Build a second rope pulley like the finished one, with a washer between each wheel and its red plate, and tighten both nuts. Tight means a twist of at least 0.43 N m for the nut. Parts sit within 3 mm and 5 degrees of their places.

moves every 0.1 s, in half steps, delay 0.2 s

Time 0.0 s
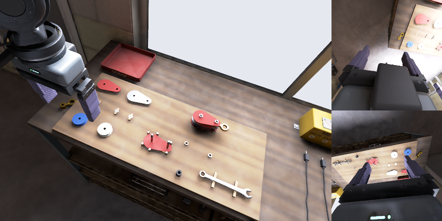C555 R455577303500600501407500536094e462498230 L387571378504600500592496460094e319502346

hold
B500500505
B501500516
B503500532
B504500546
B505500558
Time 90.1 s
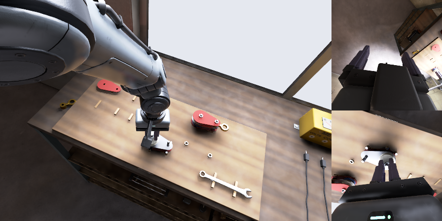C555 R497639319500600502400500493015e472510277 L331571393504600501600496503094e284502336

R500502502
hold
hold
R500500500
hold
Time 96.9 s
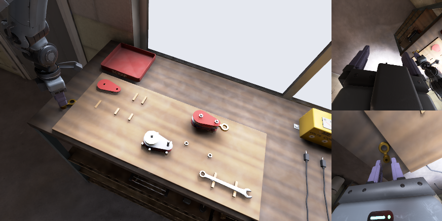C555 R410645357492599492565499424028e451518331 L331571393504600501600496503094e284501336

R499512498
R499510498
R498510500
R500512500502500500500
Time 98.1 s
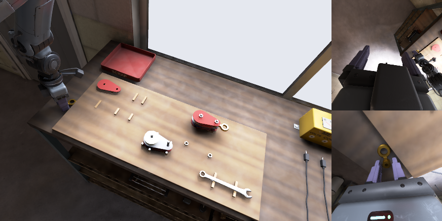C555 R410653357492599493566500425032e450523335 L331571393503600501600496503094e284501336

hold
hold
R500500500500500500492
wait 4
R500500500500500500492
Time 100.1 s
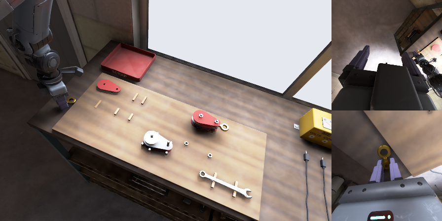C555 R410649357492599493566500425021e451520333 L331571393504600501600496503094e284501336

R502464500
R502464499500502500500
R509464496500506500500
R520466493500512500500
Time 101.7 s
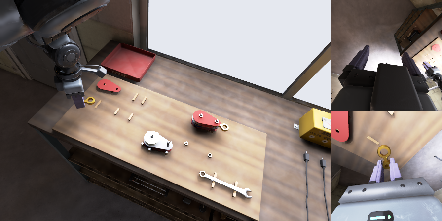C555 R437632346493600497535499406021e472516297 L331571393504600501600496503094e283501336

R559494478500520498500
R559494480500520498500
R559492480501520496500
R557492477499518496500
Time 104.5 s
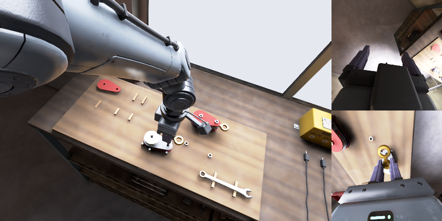C555 R511629315499600500465500406021e472509272 L331571393504600501600496503094e284501336

R502510500
hold
hold
hold
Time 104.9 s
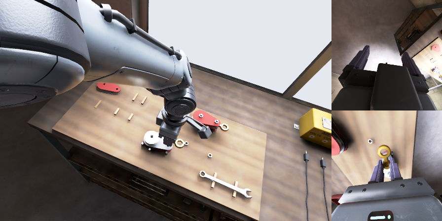C555 R512633315499600500465500406021e473511273 L331571393504600501600496503094e284501336

hold
R498500500
R499502498
R500504498
R500506500
R500504500
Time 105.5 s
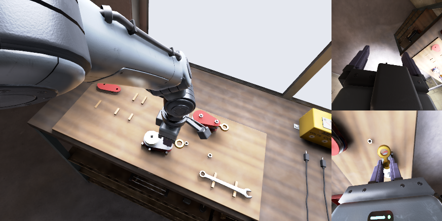C555 R512633315499600500465500406021e473511273 L331571393504600501600496503094e284501336

R500504500
R502504500
R500504500
R500506500
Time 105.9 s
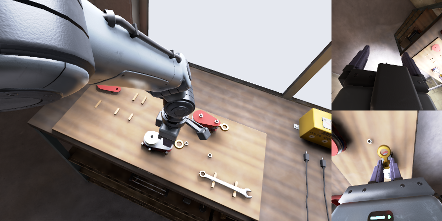C555 R512634315499600500465500406021e473512273 L331571393504600501600496503094e284501336

R500508500
R500508500
R500510500
R500512500
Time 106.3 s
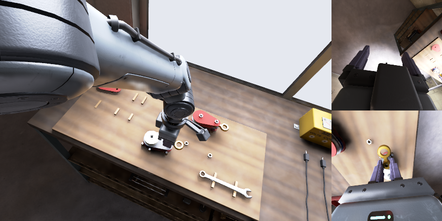C555 R512636315499600500465500406021e474513273 L331571393504600501600496503094e284501336

R500512500
R500510500
R500510500
R500512500
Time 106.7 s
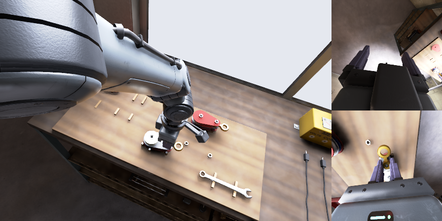C555 R512638315499600500465500406021e475515274 L331571393504600501600496503094e284501336

R500512500
R500510500
R500508500
R500506500
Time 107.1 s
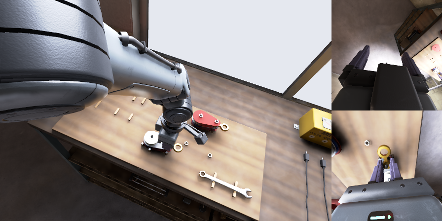C555 R512641315499600500465500406021e475516274 L331571393503600501600496503094e284501336

R500504500
hold
R500504500
R502504500
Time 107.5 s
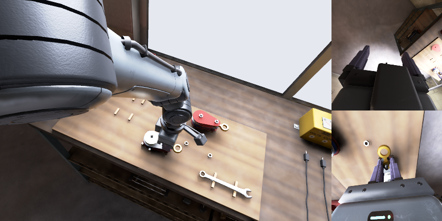C555 R512642315499600500465500406021e476517274 L331571393504600501600496503094e284501336

hold
R500500500
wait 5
R500500500500500500515
R500500500500500500510
hold
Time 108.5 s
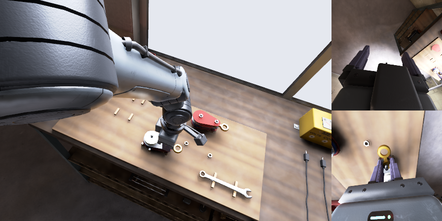C555 R512642315499600500465500406021e476517275 L331571393504600501600496503094e284501336

hold
hold
hold
hold
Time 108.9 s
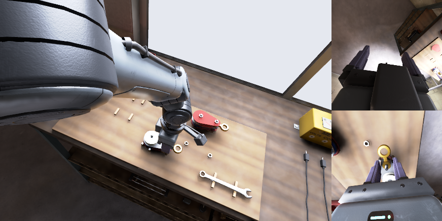C555 R512642315499600500465500406031e476517275 L331571393504600501600496503094e284501336

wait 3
R500486500
R500472500
R500462500
R498460500
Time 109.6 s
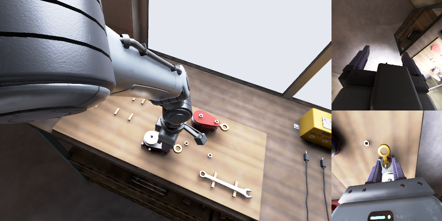C555 R512639315499600500465500406031e475515274 L331571393504600501600496503094e284501336

R492456506
R485458519500500502505
R471474532
R457492541500500500513
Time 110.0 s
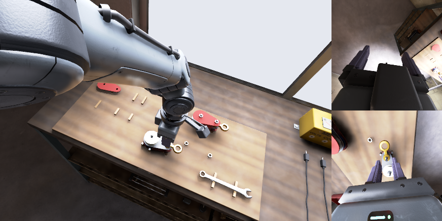C555 R511631316499600500465500406031e473511272 L331571393504600501600496503094e284502336

R449500547
R448502551500500500522
R445504554
R443504556500502500509
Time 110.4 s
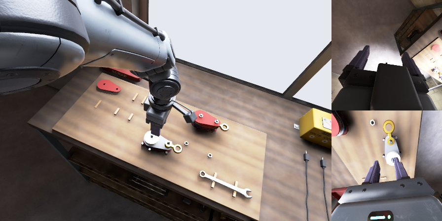C555 R500629327499600500465500406053e472510275 L331571393503600501600497503094e284501336

R440502559
R441502561500500502510
R441504563
R439504563500500500500e508528541
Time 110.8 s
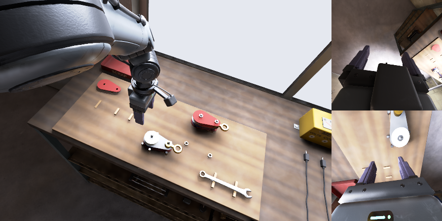C555 R487630340499600500464500407072e475515281 L331571393503600501600497503094e284501336

R437504560e505528545
R437504560e502530548
R439504561e497524553
R442502559e487510561
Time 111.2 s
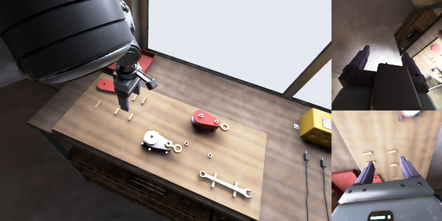C555 R474631354499600500464500407072e476522291 L331571393503600501600497503094e284501336

R442500559e475492564
R442500559e469488566
R442500557
R445502554
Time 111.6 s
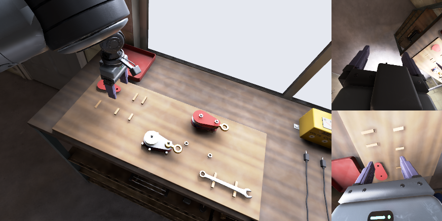C555 R461631367499600500464499407072e471521305 L331571393503600501600497503094e284502336

R448502551
R453504548
R459512541
R469524533
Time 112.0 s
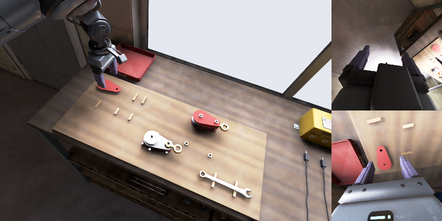C555 R450632378499600500464499407072e464520318 L331571393503600501600497503094e284502336

R483536518
R495542505
R500538500
R500530502
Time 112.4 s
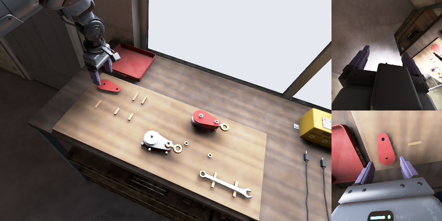C555 R446639383499600500464499407072e460523326 L331571393503600501600497503094e284502336

R500518500
hold
hold
hold
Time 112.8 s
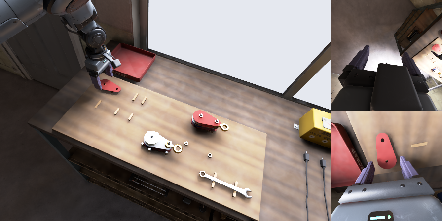C555 R446643383499600500464500407072e459525327 L331571393503600501600496503094e284502336

hold
R500510500500502500497
R498522500500502500495
R498528500500500500500
R500524502
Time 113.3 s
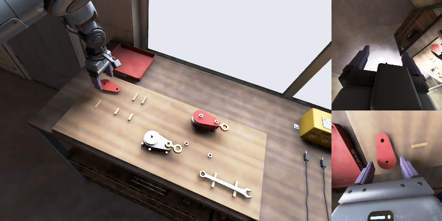C555 R446645383499600500463500407072e459526328 L331571393504600501600496503094e284502336

R500514502
R500504500
hold
hold
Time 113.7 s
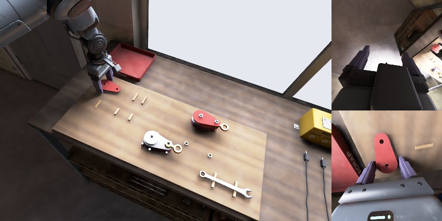C555 R445649383499600500464500407067e459528329 L331571393503600501600496503094e284502336

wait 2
R500500500500500500460
R500500500500500500460
R500500500500500500460
hold
R500500500500500500490
R500500500500500500490
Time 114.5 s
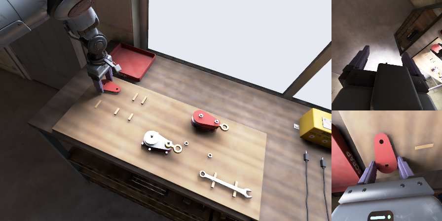C555 R446649383499600500464500407057e459528329 L331571393504600501600496503094e284502336

R500500500500500500490
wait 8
R500492500
R500484500
R502476500
R502472500
R500468498
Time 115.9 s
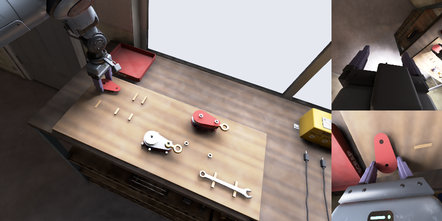C555 R446647383499600500464500407057e459527328 L331571393504600501600496503094e284502336

R503468497
R508468492
R514470485
R520478476
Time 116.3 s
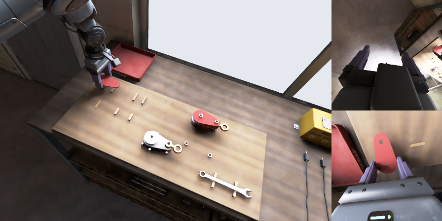C555 R446640382498600500464500407057e461523324 L331571393504600501600496503094e284502336

R526488470
R531492467
R534494463
R535494461
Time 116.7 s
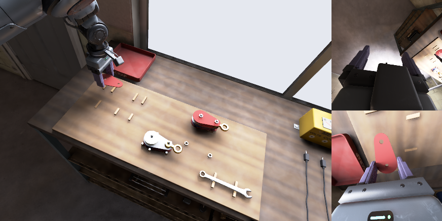C555 R450636378498600500464500407057e464522319 L331571393504600501600496503094e284502336

R535494461
R537494462
R535494459
R536494457
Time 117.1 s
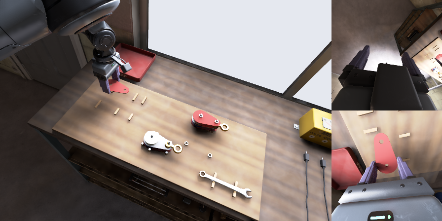C555 R458634368498600500464500407057e472523306 L331571393504600501600496503094e283502336

R538494458
R539494458
R538494456
R536494456e507488456
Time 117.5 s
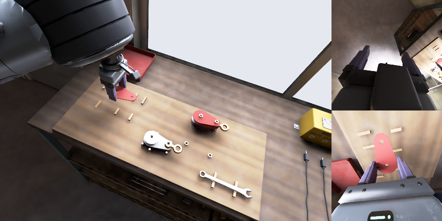C555 R466633359498600501464500407057e477526294 L331571393504600501600496503094e283502336

R538492456e500474461
R540492457e494466466
R538494456
R538492458
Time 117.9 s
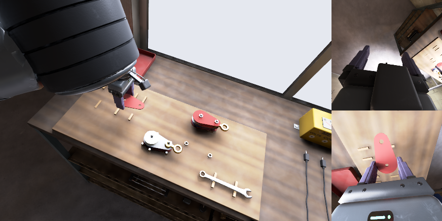C555 R474632349498600500464500407057e477521285 L331571393504600501600496503094e283501336

R538492458
R537494460
R535496461
R535496461
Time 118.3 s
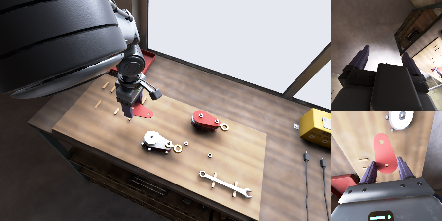C555 R482630339498600500464500407057e475515279 L331571393504600501600496503094e283501336

R535498461
R532498465
R529498466
R527500466
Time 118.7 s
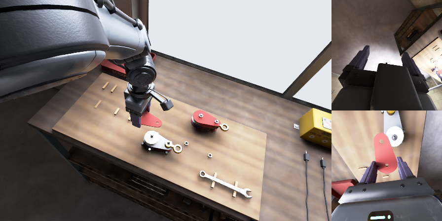C555 R490630331498600500464500407057e473511275 L331571393504600501600496503094e283501336

R527500468
R525502473
R520506476
R515514481
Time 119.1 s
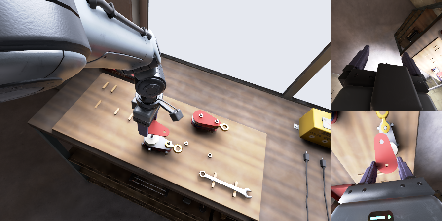C555 R496630324498600500464500407057e472509272 L331571393504600501600496503094e283501336

R509520488
R503522495
R500518500
R500510500
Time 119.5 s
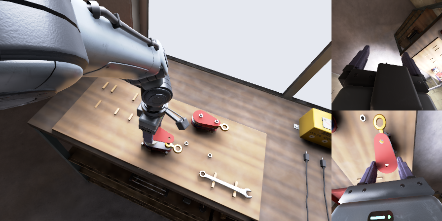C555 R498633320498600500464500407057e473510271 L331571393504600501600496503094e283501336

hold
R500500500
hold
hold
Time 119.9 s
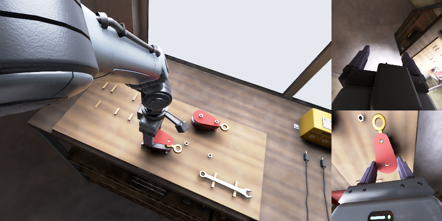C555 R498635320498600500464500407057e473512272 L331571393503600501600496503094e283501336

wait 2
R500500500
R500502500
hold
R500502500
R500504500
R500504500
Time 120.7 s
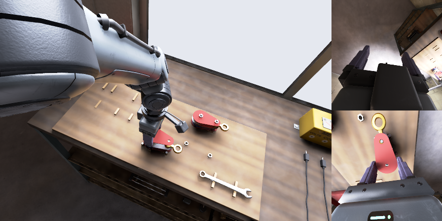C555 R498636320498600500464500407057e474512272 L331571393504600501600496503094e283501336

R500504500
R502504500
R500504500
R500506500
